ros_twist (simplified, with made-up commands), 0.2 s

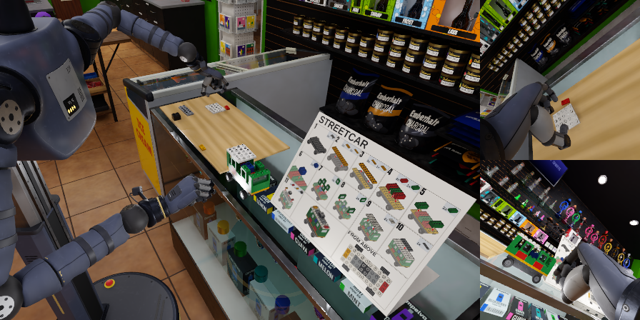R 452 -48 73, 78 37 -50, 45 21 87, 0, tips 21 44 80, 17 46 124, 6 43 74, -10 40 66, -22 39 60. L 438 560 93, -1 0 -100, -86 -50 1, 33, tips 15 -14 110, 15 -80 111, 7 -43 74, -10 -40 66, -22 -39 59. Base. Camera 511 -748 674, 2 82 -58, 100 -3 0

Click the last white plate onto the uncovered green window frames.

right_twist: {linear: {x: 0.000, y: 0.000, z: 0.000}, angular: {x: 0.00, y: 0.00, z: 0.00}}
right_gripper: {position: 0.000}
right_thumb: {thumb_x: 0.000, thumb_y: 0.000, thumb_z: 0.000}
right_index: {index_x: 0.000, index_y: 0.000, index_z: 0.000}
right_middle: {middle_x: 0.000, middle_y: 0.000, middle_z: 0.000}
right_ring: {ring_x: 0.000, ring_y: 0.000, ring_z: 0.000}
right_little: {little_x: 0.000, little_y: 0.000, little_z: 0.000}
left_twist: {linear: {x: -0.027, y: 0.139, z: -0.058}, angular: {x: -0.02, y: -0.01, z: 0.03}}
left_gripper: {position: 0.033}
left_thumb: {thumb_x: 0.000, thumb_y: 0.000, thumb_z: 0.000}
left_index: {index_x: 0.000, index_y: 0.000, index_z: 0.000}
left_middle: {middle_x: 0.000, middle_y: 0.000, middle_z: 0.000}
left_ring: {ring_x: 0.000, ring_y: 0.000, ring_z: 0.000}
left_little: {little_x: 0.000, little_y: 0.000, little_z: 0.000}
cmd_vel: {linear: {x: 0.000, y: 0.000}, angular: {z: 0.00}}
